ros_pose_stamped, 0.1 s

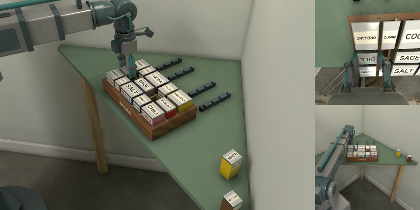R 550 334 76, 0 0 -100, 69 -72 0, 49. Camera 782 -543 711, -11 74 -66, 99 14 0
pose: {position: {x: 0.5500, y: 0.3342, z: 0.0760}, orientation: {x: -0.928, y: -0.373, z: 0.000, w: 0.001}}
gripper: {position: 0.0489}

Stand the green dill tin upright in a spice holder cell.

pose: {position: {x: 0.5500, y: 0.3342, z: 0.0750}, orientation: {x: -0.928, y: -0.373, z: -0.001, w: 0.000}}
gripper: {position: 0.0641}
